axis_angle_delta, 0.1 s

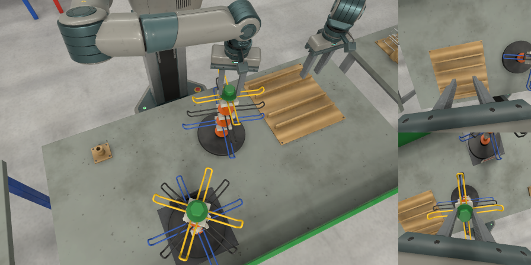R 555 30 293, 0 0 -100, -48 -88 0, 44. L 556 370 231, 0 -1 -100, -5 -100 1, 50. Base. Camera 975 -267 944, -43 20 -88, 40 92 1

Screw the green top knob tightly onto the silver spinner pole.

right position: 0.0 0.0 0.0; rotation: -0.02 0.00 1.00 33.0
left position: 0.0 0.0 0.0
base: 0.0 0.0 0.0
